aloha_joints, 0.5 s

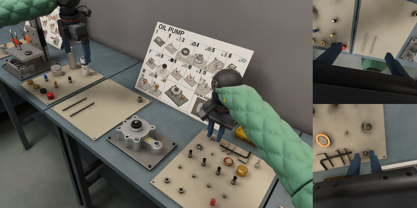R joints 89 40 -86 95 -91 92 -125, 835 -171 810, 0 0 -100, 0 100 0, 24. L joints 97 62 -78 110 99 -106 50, 699 361 982, -1 0 -100, 0 -100 0, 110. Torso joints 460. Base. Camera 251 -380 1388, 62 50 -61, 64 -77 3
[1.693, 1.079, -1.354, 1.924, 1.737, -1.855, 0.877, 1.00, 1.549, 0.694, -1.509, 1.657, -1.590, 1.613, -2.178, 0.22, 0.460, 0.000, 0.000, 0.000]

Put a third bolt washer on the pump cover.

[1.693, 1.079, -1.354, 1.924, 1.737, -1.855, 0.877, 1.00, 1.541, 0.692, -1.512, 1.654, -1.596, 1.604, -2.184, 0.19, 0.460, 0.000, 0.000, 0.000]
